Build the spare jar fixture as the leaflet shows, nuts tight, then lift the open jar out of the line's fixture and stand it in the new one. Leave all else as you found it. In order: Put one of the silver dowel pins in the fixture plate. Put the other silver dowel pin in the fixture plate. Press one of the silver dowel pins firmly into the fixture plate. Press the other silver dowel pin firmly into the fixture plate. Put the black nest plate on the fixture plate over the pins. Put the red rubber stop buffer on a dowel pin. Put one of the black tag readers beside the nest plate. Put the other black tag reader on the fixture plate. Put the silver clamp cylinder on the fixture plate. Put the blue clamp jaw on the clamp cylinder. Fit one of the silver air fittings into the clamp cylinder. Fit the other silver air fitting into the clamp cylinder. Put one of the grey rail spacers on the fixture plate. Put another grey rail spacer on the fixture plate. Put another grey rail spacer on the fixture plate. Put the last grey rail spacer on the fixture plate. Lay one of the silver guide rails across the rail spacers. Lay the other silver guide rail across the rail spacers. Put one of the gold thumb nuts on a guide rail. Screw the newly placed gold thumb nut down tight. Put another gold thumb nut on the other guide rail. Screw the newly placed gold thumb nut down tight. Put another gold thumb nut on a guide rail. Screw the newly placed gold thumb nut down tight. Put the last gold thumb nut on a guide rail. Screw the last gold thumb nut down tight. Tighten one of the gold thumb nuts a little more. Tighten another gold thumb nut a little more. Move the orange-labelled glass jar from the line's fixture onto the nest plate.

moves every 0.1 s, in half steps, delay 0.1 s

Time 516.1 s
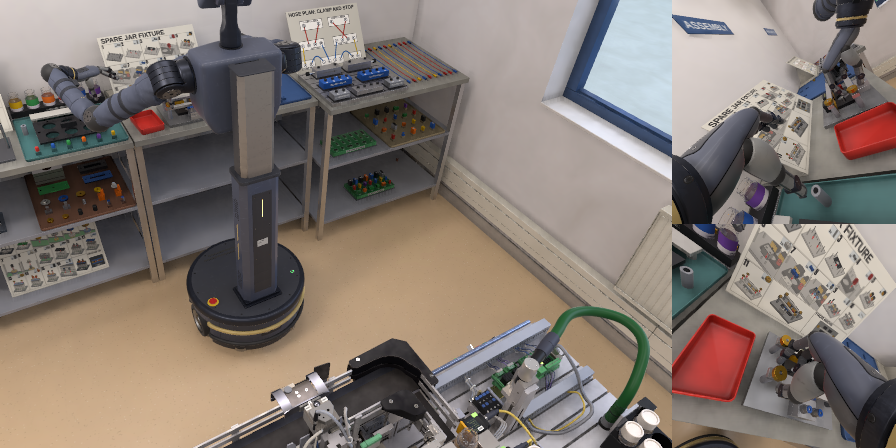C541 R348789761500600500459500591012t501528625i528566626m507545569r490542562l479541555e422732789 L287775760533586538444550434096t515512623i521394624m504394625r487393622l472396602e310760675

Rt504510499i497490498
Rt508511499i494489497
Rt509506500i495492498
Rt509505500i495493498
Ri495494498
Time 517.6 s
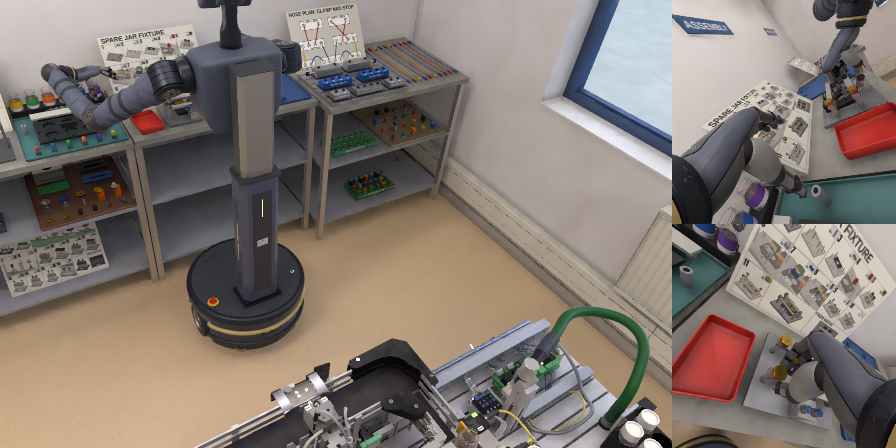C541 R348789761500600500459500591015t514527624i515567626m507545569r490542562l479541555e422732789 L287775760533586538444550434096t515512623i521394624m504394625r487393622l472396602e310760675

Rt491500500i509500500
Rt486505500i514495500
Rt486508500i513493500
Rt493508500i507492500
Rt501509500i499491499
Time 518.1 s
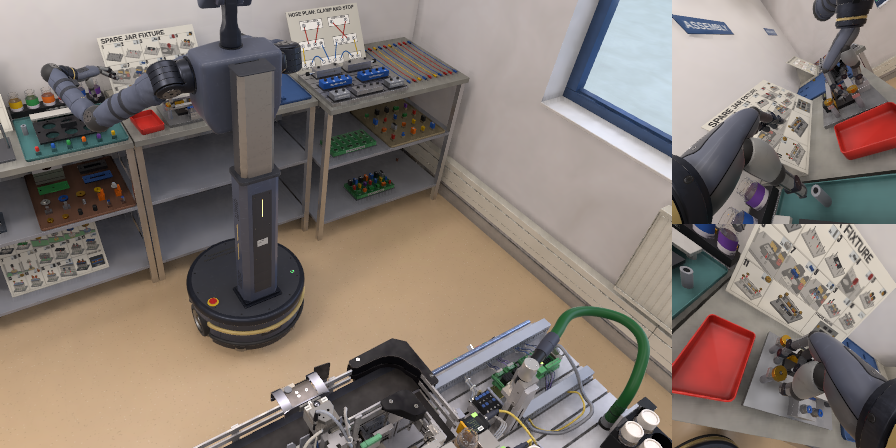C541 R348789761500600500459500591008t498531625i531563626m507545569r490542562l479541555e422732789 L287775760533586538444550434096t515512623i521394624m504394625r487393622l472396602e310760675

Rt508511499i495489498
Rt508510499i494490497
Rt508506500i495493498
Rt509505499
Rt510505499i495494497
Rt510505498i494494497
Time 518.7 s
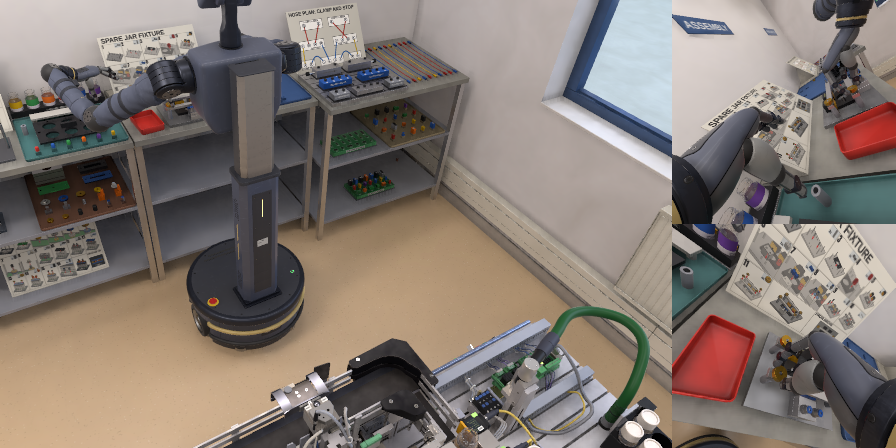C541 R348789761500600500459500591003t503534625i527560626m507545569r490542562l479541555e422732789 L287775760533586538444550434096t515512623i521394624m504394625r487393622l472396602e310760675

Rt511505498i493494497
Rt511506498i493493497
Rt511508498i494492497
Rt509509497
Rt507510497i498491497
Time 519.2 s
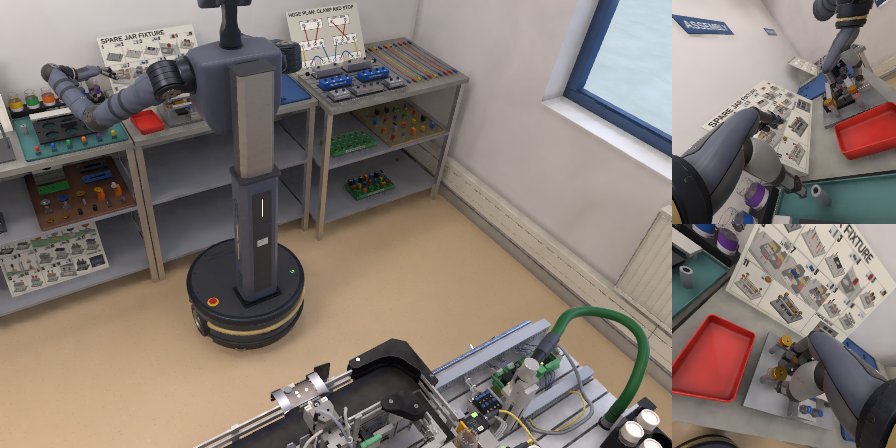C541 R348789761500600500459500591010t513530625i517565626m507545569r490542562l479541555e422732789 L287775760533586538444550434096t515512623i521394624m504394625r487393622l472396602e310760675

Rt502497500i498502500
Rt501495500i499505500
Rt498495500i501504500
Rt493498500i507502500
Rt487503500i512497500
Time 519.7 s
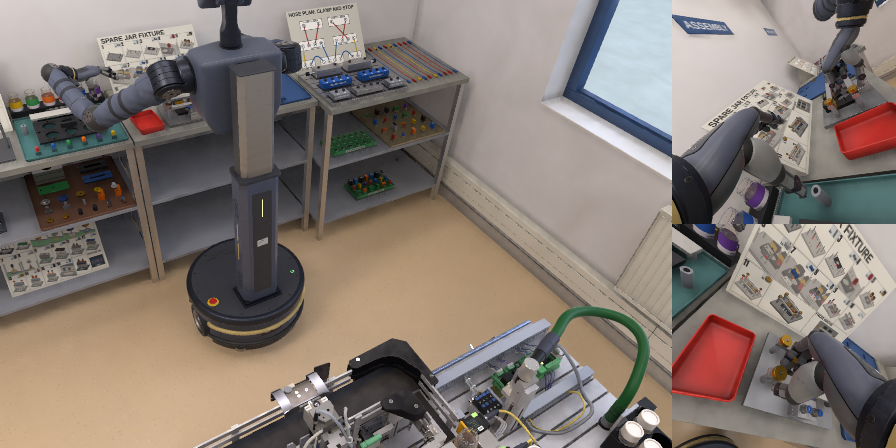C541 R348789761500600500459500591017t512525625i517569626m507545569r490542562l479541555e422732789 L287775760533586538444550434096t515512623i521394624m504394625r487393622l472396602e310760675

Rt485507500i514493500
Rt490508499i510492499
Rt498509499i503492499
Rt505510499i496491498
Rt508510500i493490498
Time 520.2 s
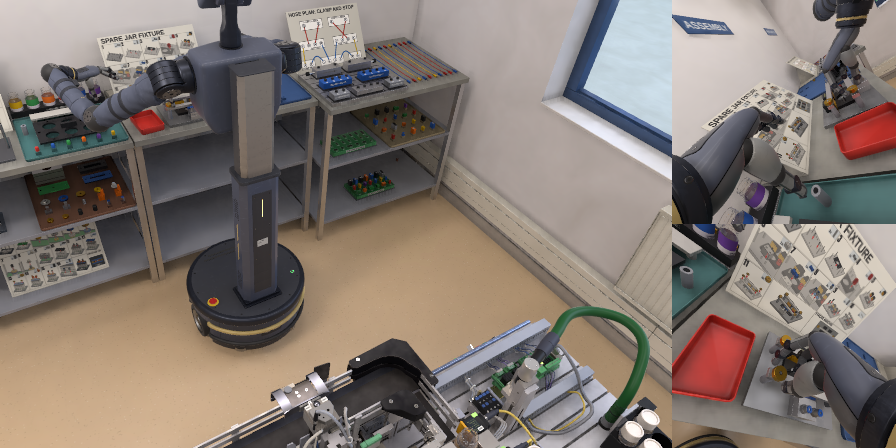C541 R348789761500600500459500591002t500535624i530559625m507545569r490542562l479541555e422732789 L287775760533586538444550434096t515512623i521394624m504394625r487393622l472396602e310760675

Rt509506500i495493498
Ri496493498
Rt509505499i495494498
Rt509505498i494494497
Rt511505498i494494497
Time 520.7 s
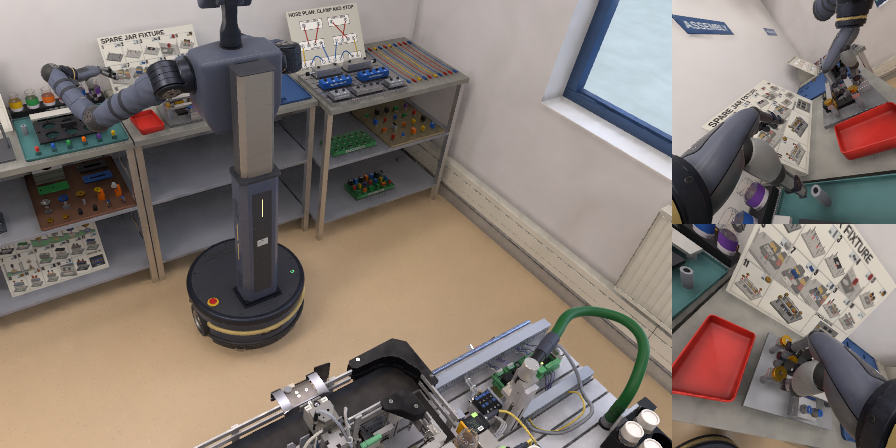C541 R348789761500600500459500591005t503533624i525561626m507545569r490542562l479541555e422732789 L287775760533586538444550434096t515512623i521394624m504394625r487393622l472396602e310760675

Rt511506498i494493497
Rt511507498i494492497
Rt510509497i494492497
R501500498t509510497
Rt503499500i498501500
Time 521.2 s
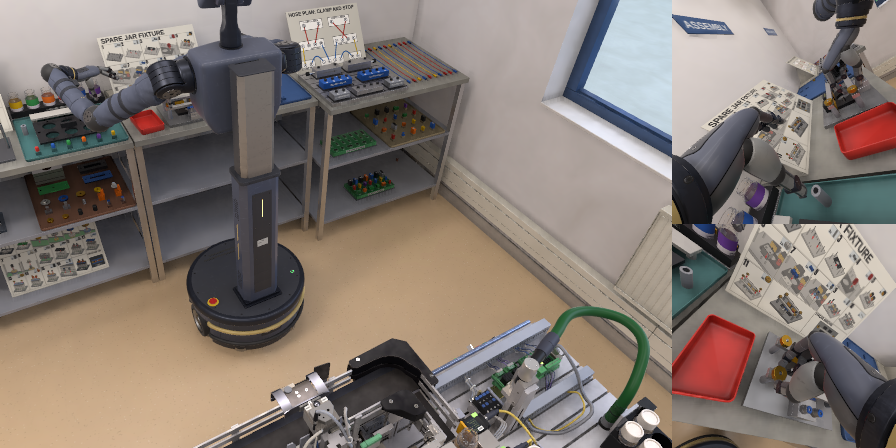C541 R348789761500600500459500591010t514530624i516565625m507545569r490542562l479541555e422732789 L287775760533586538444550434096t515512623i521394624m504394625r487393622l472396602e310760675

Rt501496500i499504500
Rt499495500i500504500
R500500500t495497500i504502500
Rt489501500i510499500
Rt486505500i514495500
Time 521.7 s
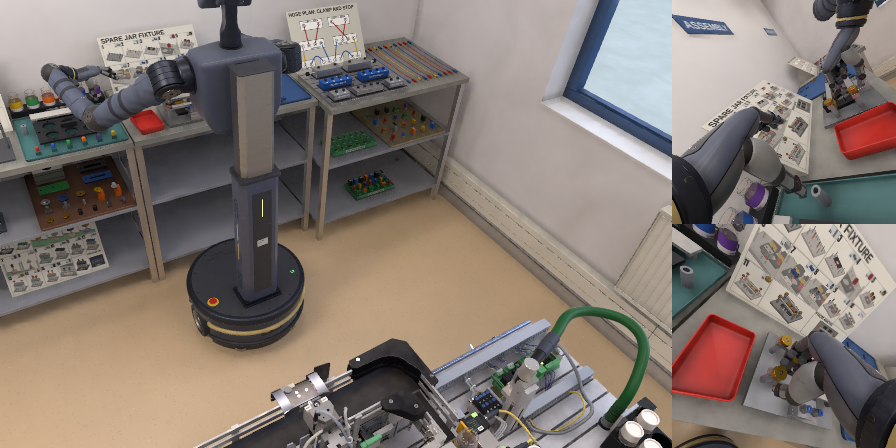C541 R348789761500600500459500591017t510525625i519568626m507545569r490542562l479541555e422732789 L287775760533586538444550434096t515512623i521394624m504394625r487393622l472396602e310760675

Rt487508500i512493500
Rt495508500i506492500
Rt503510499i499491498
Rt508511499i494489498
Rt509507500i494492498
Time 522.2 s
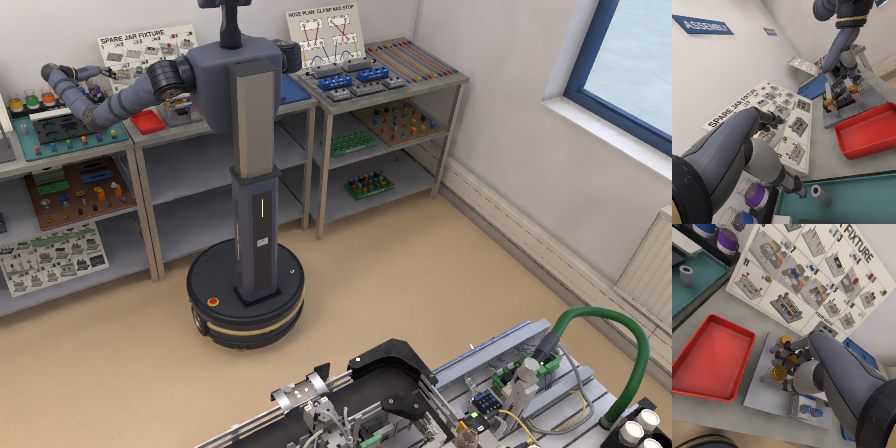C541 R348789761500600500459500591001t500536624i529559625m507545569r490542562l479541555e422732789 L287775760533586538444550434096t515512623i521394624m504394625r487393622l472396602e310760675

hold
Rt509505499i495493497
Rt509505499i495494497
Rt510505498i494494497
Rt511506498i494493497
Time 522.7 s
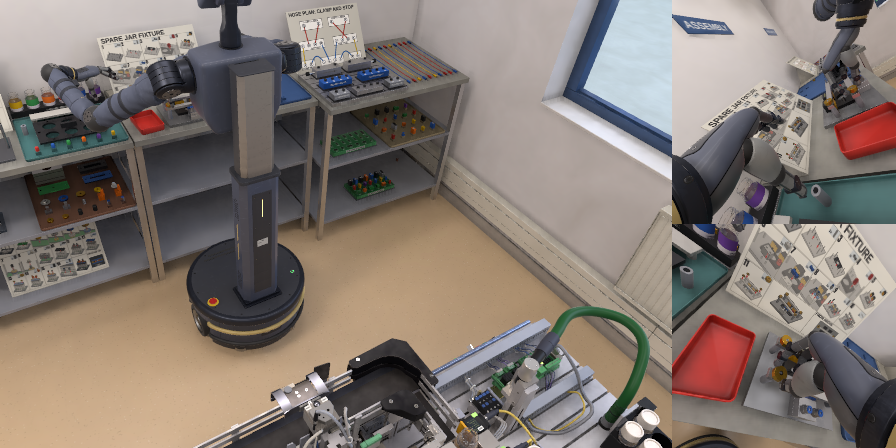C541 R348789761500600500459500591006t504533625i525562626m507545569r490542562l479541555e422732789 L287775760533586538444550434096t515512623i521394624m504394625r487393622l472396602e310760675

Rt511507498i493493497
Rt511508497i494492497
Rt510509497
Rt504499500i497500500
Rt501497500i498503500
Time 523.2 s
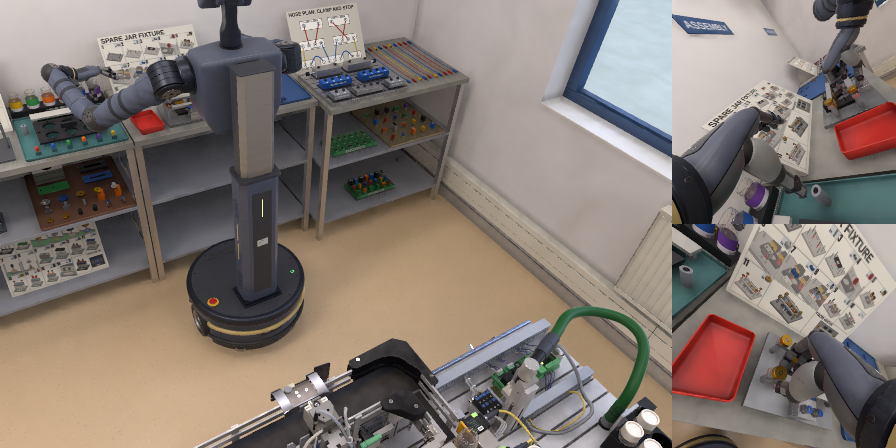C541 R348789761500600500459500591011t514529624i516565626m507545569r490542562l479541555e422732789 L287775760533586538444550434096t515512623i521394624m504394625r487393622l472396602e310760675

Rt500495500i499505500
Rt498496500i502503500
Rt492499500i508500500
Rt487504500i513496500
Rt486508500i514493500
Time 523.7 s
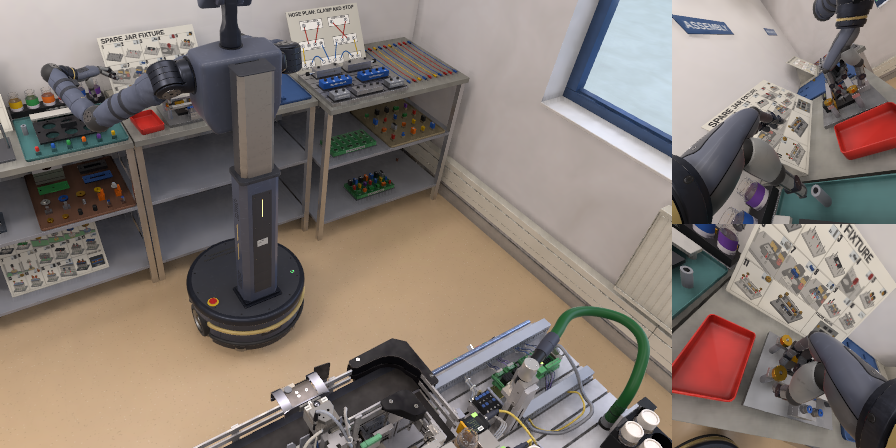C541 R348789761500600500459500591016t507526625i523568626m507545569r490542562l479541555e422732789 L287775760533586538444550434096t515512623i521394624m504394625r487393622l472396602e310760675

Rt491509499i508492499
Rt499509500i501491499
Rt506510499i495490498
Rt509510499i494490498
Rt509506500i495493498
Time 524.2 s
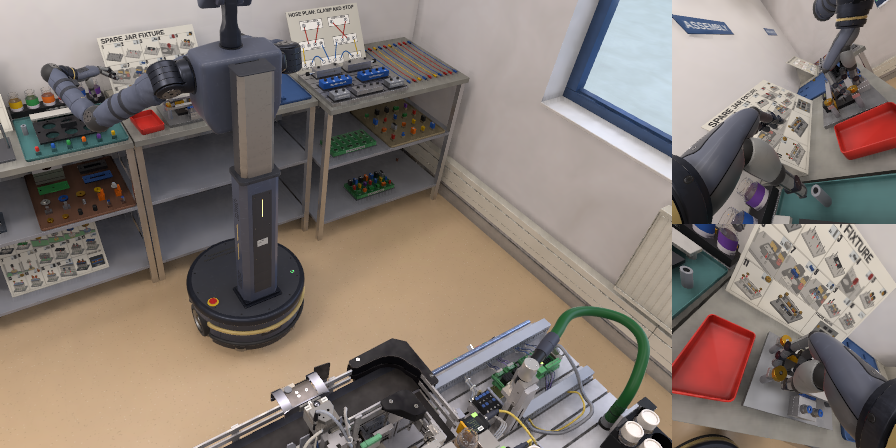C541 R348789761500600500459500591001t501536625i528559626m507545569r490542562l479541555e422732789 L287775760533586538444550434096t515512623i521394624m504394625r487393622l472396602e310760675

Rt509505499
Rt509505499i495494497
Rt510505498i494494497
Rt511505498i493494497
Rt511506498i493493497
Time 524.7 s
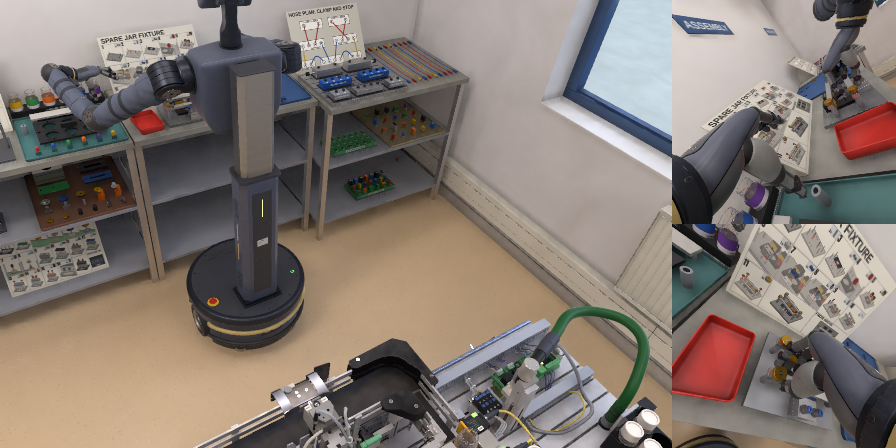C541 R348789761500600500459500591007t505532624i523562626m507545569r490542562l479541555e422732789 L287775760533586538444550434096t515512623i521394624m504394625r487393622l472396602e310760675

Rt511508498i494492497
Rt510509497i496491497
Ri498491497
Rt503498500i498501500
Rt501495500i499504500
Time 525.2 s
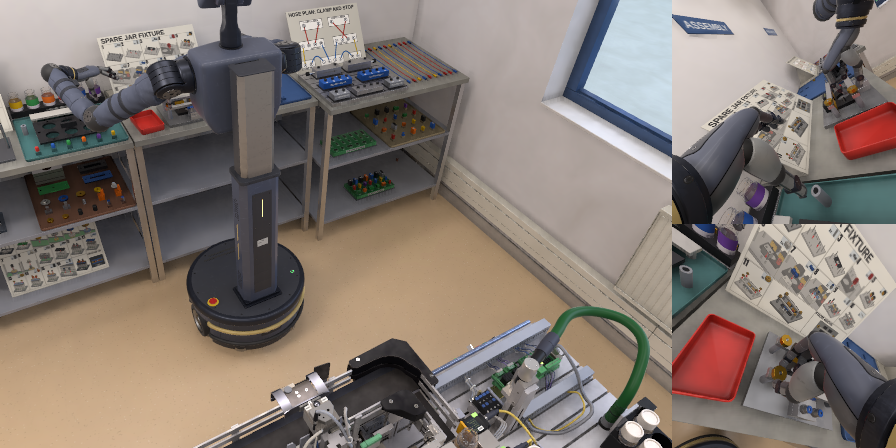C541 R348789761500600500459500591011t514529624i516565626m507545569r490542562l479541555e422732789 L287775760533586538444550434096t515512623i521394624m504394625r487393622l472396602e310760675

Rt499495500i500504500
Rt494498500i505502500
Rt488502500i511498500
Rt485506500i514494500
Rt489508500i511492500
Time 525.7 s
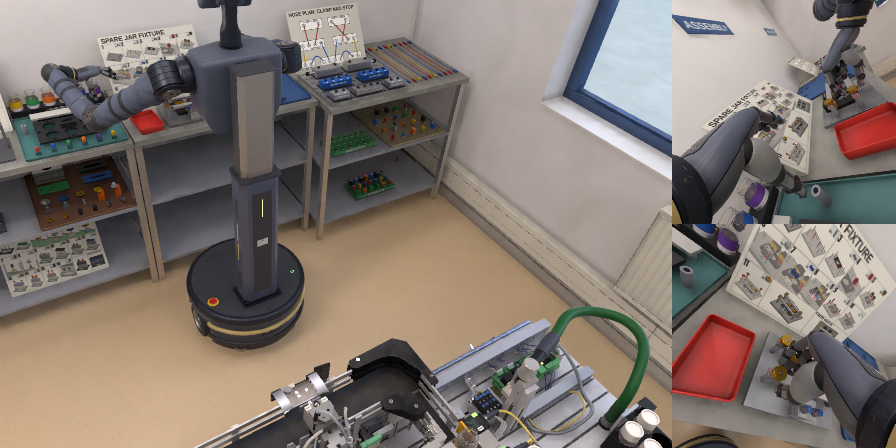C541 R348789761500600500459500591014t503527625i526566626m507545569r490542562l479541555e422732788 L287775760533586538444550434096t515512623i521394624m504394625r487393622l472396602e310760675

Rt496509500i504492499
Rt504510499i497491498
Rt508511499i494490497
Rt509506499i495492498
Rt509505500i496493498
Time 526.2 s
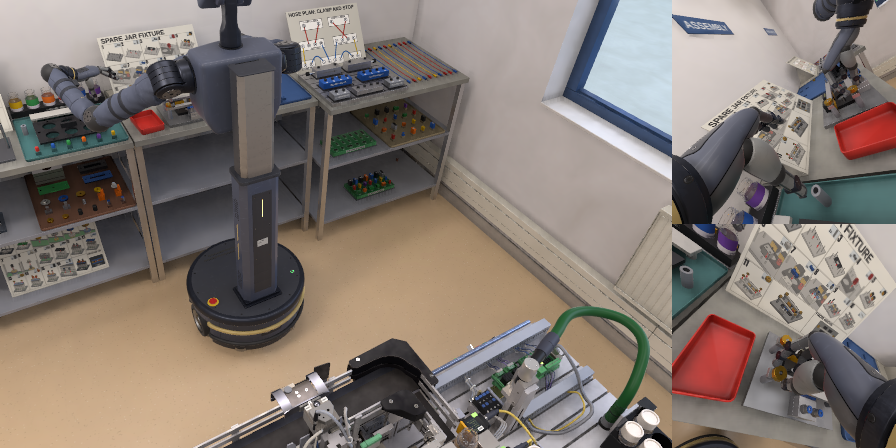C541 R348789761500600500459500591001t501536624i528559625m507545569r490542562l479541555e422732788 L287775760533586538444550434096t515512623i521394624m504394625r487393622l472396602e310760675

Rt509505499i495494498
Rt509505499i494494497
Rt511505498i494494497
Rt512506498i494493497
Rt512507498i494492497
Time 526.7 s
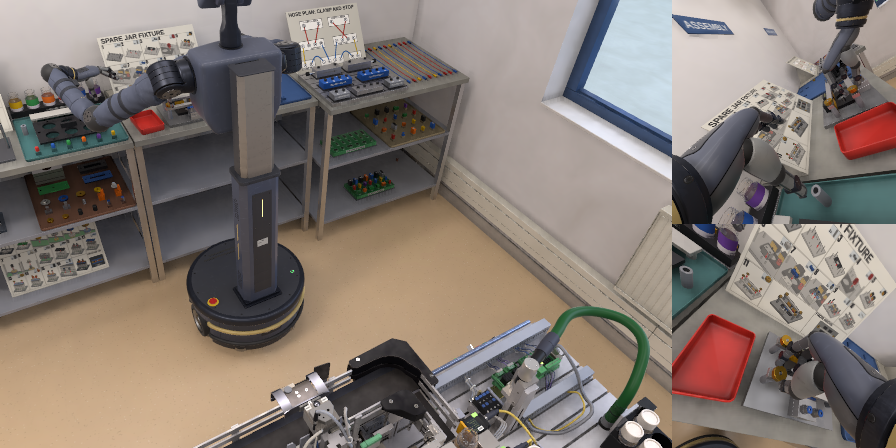C541 R348789761500600500459500591008t506531624i523563626m507545569r490542562l479541555e422732789 L287775760533586538444550434096t515512623i521394624m504394625r487393622l472396602e310760675

Ri494492497
Rt509509497
Rt504499500i497501500
Rt502496500i499503500
Rt501495500i500504500
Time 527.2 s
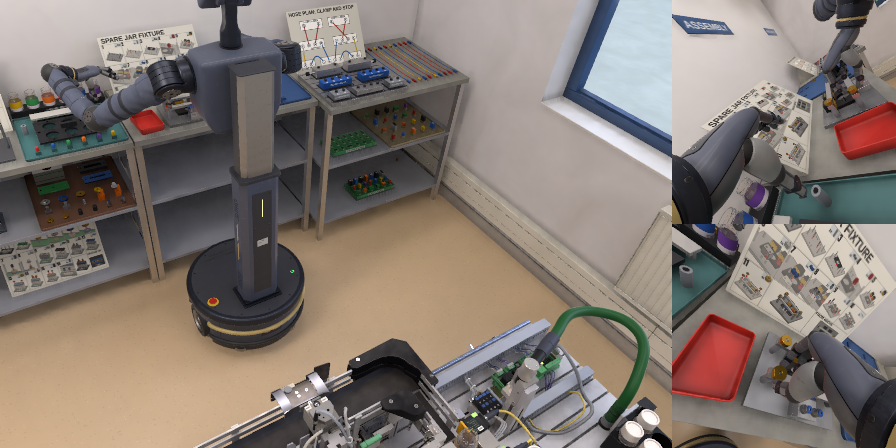C541 R348789761500600500459500591013t514528625i515566626m507545569r490542562l479541555e422732789 L287775760533586538444550434096t515512623i521394624m504394625r487393622l472396602e310760675

Rt497497500i503503500
Rt491500500i509500500
Rt485505500i513496500
Rt486508500i513493500
Rt493509499i507492499
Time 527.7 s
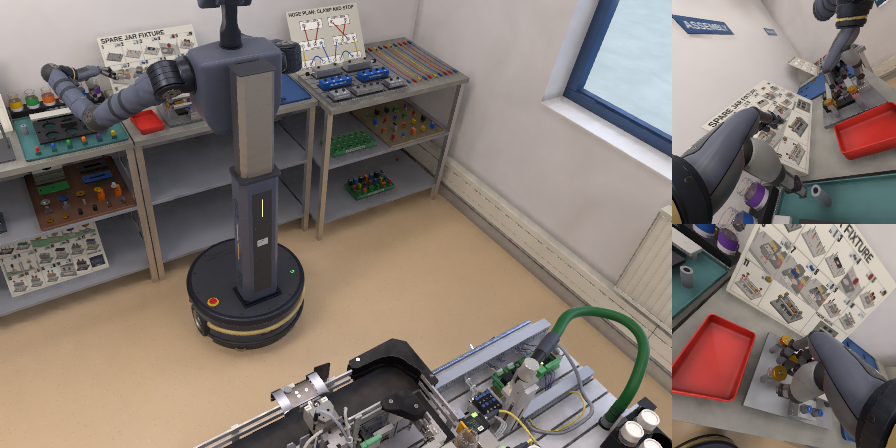C541 R348789761500600500459500591012t500528625i528565626m507545569r490542562l479541555e422732788 L287775760533586538444550434096t515512623i521394624m504394625r487393622l472396602e310760675

Rt502510499i500491499
Rt508511499i495489498
Rt508509499i494490498
Rt509505500i495493498
hold
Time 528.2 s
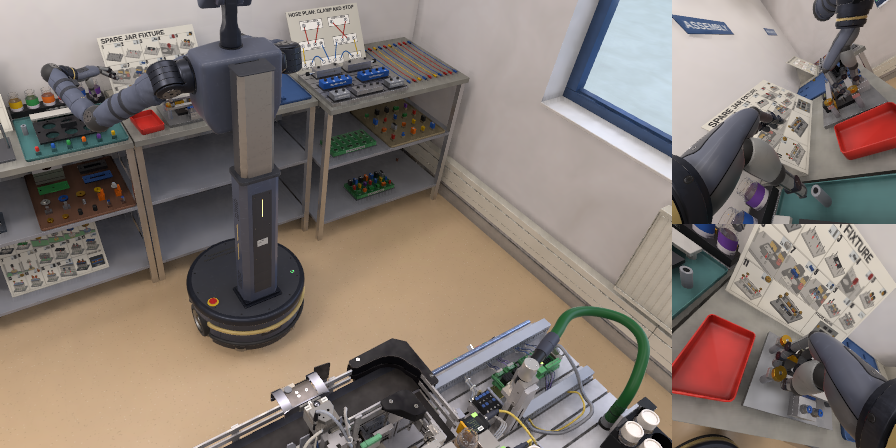C541 R348789761500600500459500591002t502536624i528559626m507545569r490542562l479541555e422732789 L287775760533586538444550434096t515512623i521394624m504394625r487393622l472396602e310760675

Rt509505499i495494497
Rt510505499i494494497
Rt511505498i493494497
Rt511506498i493493497
Rt511507497i494492497
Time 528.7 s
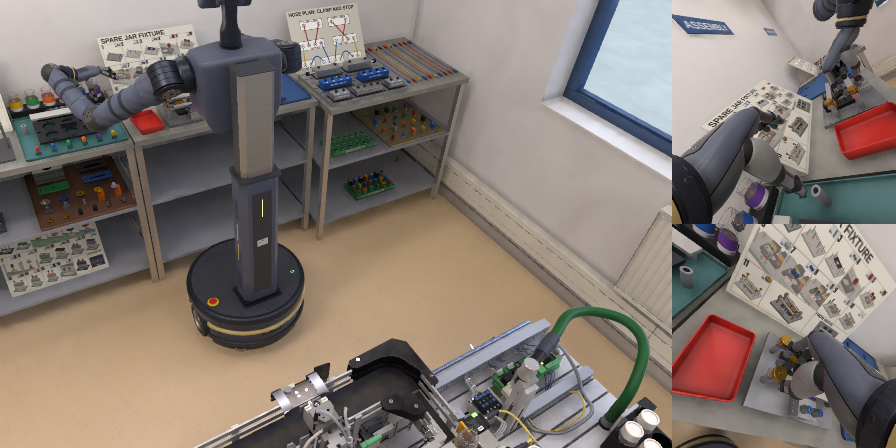C541 R348789761500600500459500591008t507531625i521564626m507545569r490542562l479541555e422732789 L287775760533586538444550434096t515512623i521394624m504394625r487393622l472396602e310760675

Rt510509497i495491497
hold
Rt503498500i498502500
Rt501495500i500505500
Rt499495500i502504500
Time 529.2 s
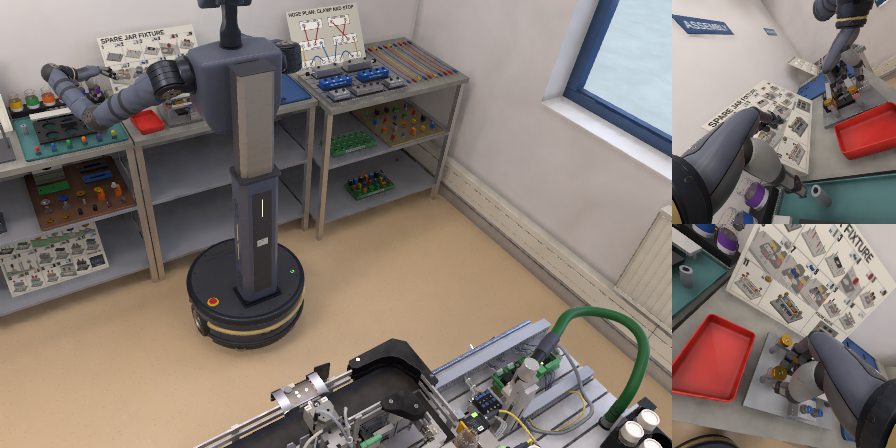C541 R348789761500600500459500591013t514528624i515567626m507545569r490542562l479541555e422732789 L287775760533586538444550434096t515512623i521394624m504394625r487393622l472396602e310760675

Rt493498500i507502500
Rt487503500i512497500
Rt485507500i514493500
Rt490508500i510492500
Rt498509500i502492499
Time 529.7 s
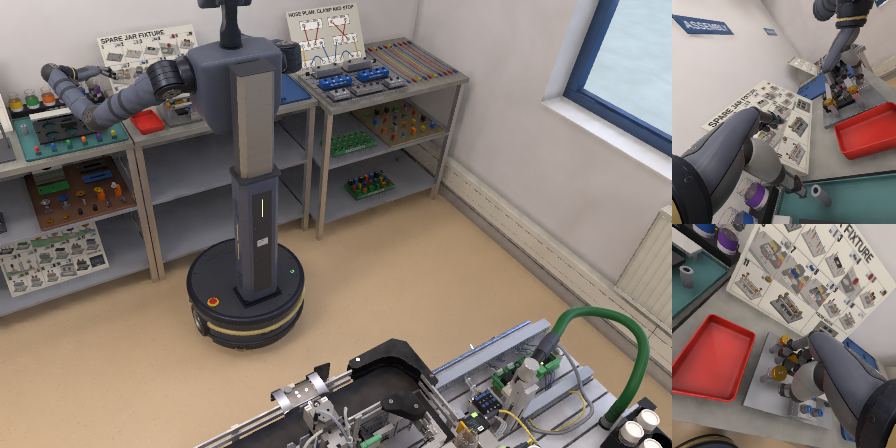C541 R348789761500600500459500591009t499530625i530563626m507545569r490542562l479541555e422732788 L287775760533586538444550434096t515512623i521394624m504394625r487393622l472396602e310760675

Rt505510499i496490498
Rt508511499i493490497
Rt509506500i495493498
Rt509505500
Rt509505499i495494498
